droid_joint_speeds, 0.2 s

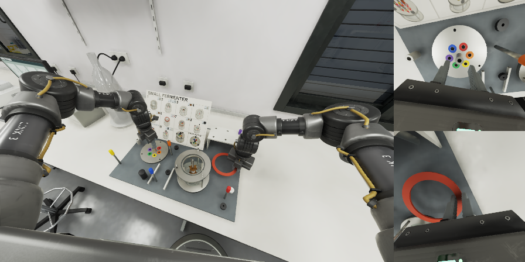R joints 86 21 -112 101 -67 -8 16, 483 -159 60, 0 0 -100, -45 -89 0, 13. L joints 97 32 -126 84 -58 9 -72, 573 316 91, 0 0 -100, -57 -82 0, 44. Torso joints 886. Base. Camera 130 9 683, 69 7 -72, 10 -99 0

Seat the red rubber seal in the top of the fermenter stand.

[0.03, 0.01, 0.02, 0.04, -0.03, 0.02, 0.03, 1.00, 0.00, 0.00, 0.00, 0.00, 0.00, 0.00, 0.00, 0.60, 0.000, 0.000, 0.000, 0.00]
